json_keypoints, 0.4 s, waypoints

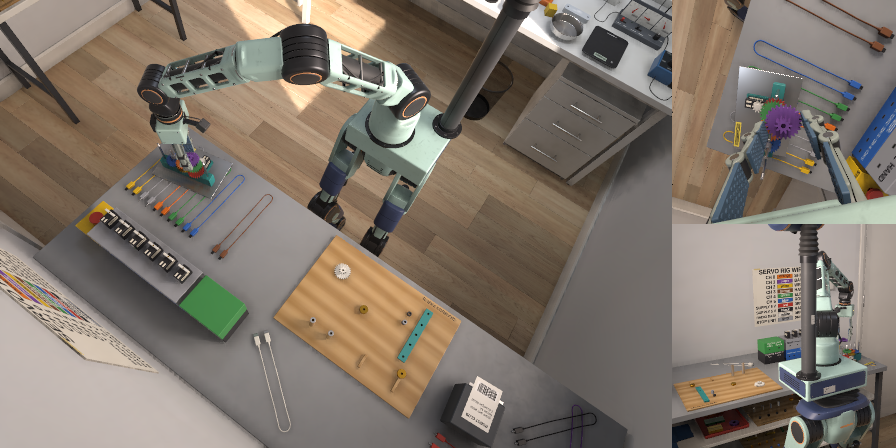R 434 -423 168, -1 1 -100, 79 62 0, 50. Base. Camera 781 187 1173, -39 -14 -91, -56 82 11
{"arm": {"points": [435.2, -424.1, 288.4, 406.8, -444.5, 168.3, 462.0, -401.3, 168.4]}, "base": [0.0, 0.0, 0.000]}

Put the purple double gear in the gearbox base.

{"arm": {"points": [426.9, -470.2, 279.0, 402.1, -489.5, 158.9, 452.2, -451.0, 159.0]}, "base": [0.1, 0.0, 0.000]}
